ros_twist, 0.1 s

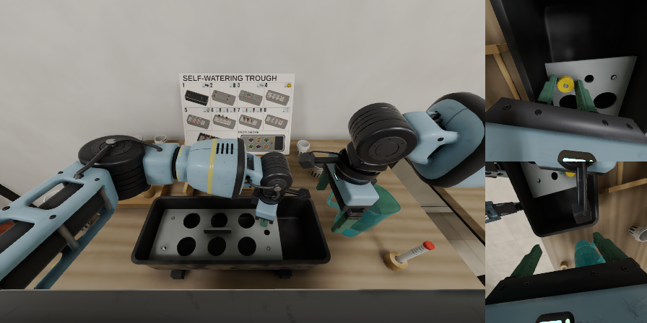R 350 -203 1041, 0 0 -100, 100 0 0, 99. L 393 -71 902, 0 0 -100, -95 31 0, 36. Base. Head 0 46. Camera 136 0 1409, 70 0 -72, 0 -100 0

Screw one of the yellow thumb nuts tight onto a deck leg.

right_twist: {linear: {x: 0.000, y: 0.000, z: 0.000}, angular: {x: 0.00, y: 0.00, z: 0.00}}
right_gripper: {position: 0.100}
left_twist: {linear: {x: 0.000, y: 0.001, z: 0.003}, angular: {x: 0.00, y: 0.00, z: 0.00}}
left_gripper: {position: 0.036}
cmd_vel: {linear: {x: 0.000, y: 0.000}, angular: {z: 0.00}}
head: {pan: 0.00, tilt: 0.00}
